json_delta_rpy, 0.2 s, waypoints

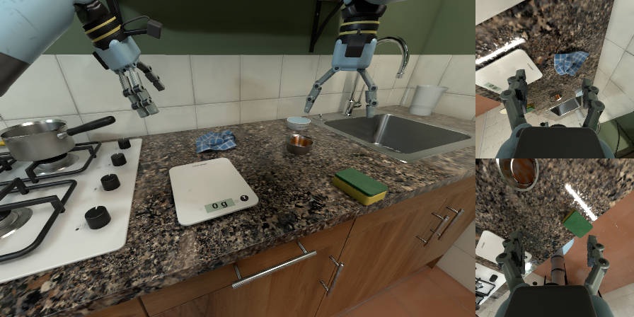R 642 6 170, 0 0 -100, 0 -100 0, 104. L 517 426 188, 44 -14 -89, 84 41 35, 93. Head 24 29. Camera 156 38 289, 80 36 -48, 41 -91 0

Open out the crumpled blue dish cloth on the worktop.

{"right": {"position": {"x": -0.2, "y": -1.1, "z": 0.2}, "rotation": {"roll": 0.0, "pitch": 0.1, "yaw": 0.0}}, "left": {"position": {"x": 61.4, "y": -38.7, "z": -50.0}, "rotation": {"roll": 7.0, "pitch": 6.1, "yaw": 3.3}, "grip": 0.32}}
